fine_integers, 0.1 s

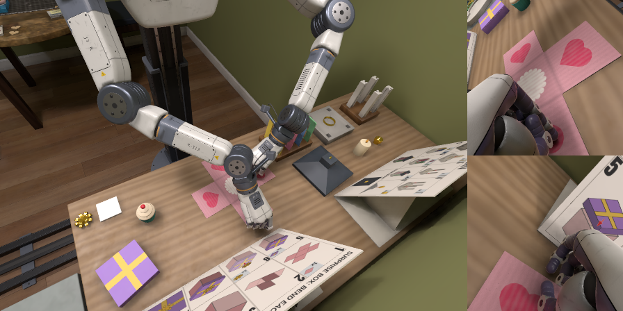R 620 -4 2, -3 0 -100, 100 8 -3, 0, tips 14 43 109, 17 68 108, 6 43 74, -10 40 66, -21 39 60. L 468 87 12, 0 -1 -100, -11 99 -1, 0, tips 21 -44 80, 19 -39 121, 6 -44 74, -10 -40 66, -22 -39 60. Camera 796 -249 687, -48 36 -80, 50 86 8
62007,-439,222,-21174,-22874,252,0,1373,4317,10946,1714,6767,10761,608,4332,7432,-971,3992,6621,-2118,3913,5973,46804,8686,1234,1805,-31353,104,0,2110,-4382,8048,1880,-3895,12090,595,-4362,7427,-991,-4032,6624,-2249,-3893,5982

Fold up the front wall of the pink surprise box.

61986,-415,898,-21175,-22869,274,0,1367,4367,10948,1656,6764,10756,603,4386,7426,-975,3999,6601,-2143,3913,5965,46821,8887,831,1795,-31369,69,0,2175,-4504,8104,1878,-4007,12093,611,-4368,7497,-990,-4013,6635,-2214,-3838,6032
